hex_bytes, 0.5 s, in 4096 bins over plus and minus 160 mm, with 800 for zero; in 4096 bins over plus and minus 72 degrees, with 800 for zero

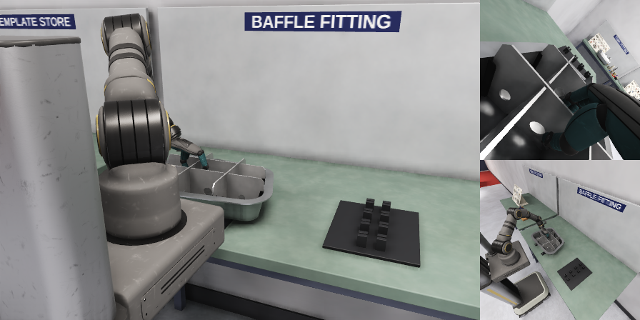R -126 413 1026, 10 99 -7, 93 -12 -35, 23, tips 13 21 104, 20 57 105, 6 57 106. Base. Camera 483, 0 34 94, 100 0 0

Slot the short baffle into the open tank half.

7F4826658800800800B3F800800800800800800800800800800800800
